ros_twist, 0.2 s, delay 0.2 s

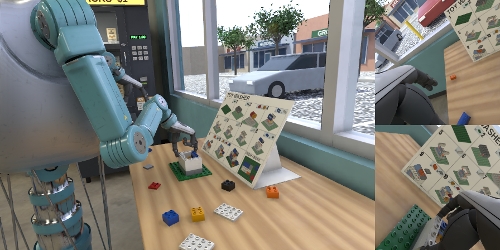R 445 -151 64, 0 0 -100, 91 -42 0, 38, tips 14 11 124, 15 83 125, 6 45 62. L 395 104 243, 0 0 -100, -100 0 0, 96, tips 15 12 123, 21 -106 124, 4 -106 125. Base. Camera -122 -809 385, 64 73 -24, 74 -67 -7

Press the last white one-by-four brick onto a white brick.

right_twist: {linear: {x: -0.004, y: 0.001, z: 0.012}, angular: {x: 0.00, y: 0.00, z: 0.00}}
right_gripper: {position: 0.025}
right_thumb: {thumb_x: -0.006, thumb_y: -0.107, thumb_z: 0.010}
right_index: {index_x: -0.010, index_y: 0.104, index_z: 0.010}
right_middle: {middle_x: 0.000, middle_y: 0.000, middle_z: 0.000}
left_twist: {linear: {x: 0.000, y: 0.000, z: 0.000}, angular: {x: 0.00, y: 0.00, z: 0.00}}
left_gripper: {position: 0.096}
left_thumb: {thumb_x: 0.000, thumb_y: 0.000, thumb_z: 0.000}
left_index: {index_x: 0.000, index_y: 0.000, index_z: 0.000}
left_middle: {middle_x: 0.000, middle_y: 0.000, middle_z: 0.000}
cmd_vel: {linear: {x: 0.000, y: 0.000}, angular: {z: 0.00}}
